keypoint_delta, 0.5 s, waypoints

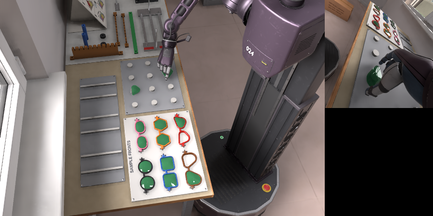R 34 1099 976, 0 100 -2, -23 -2 -97, 45, tips 13 0 105, 13 79 105, 6 37 62, -8 34 55, -18 33 50. Base. Camera 1119, 0 82 58, 100 -1 0

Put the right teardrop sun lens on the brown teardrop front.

R498509499498501495500501503t500500500i500500500m500500500r500500499l500500500 B500500500
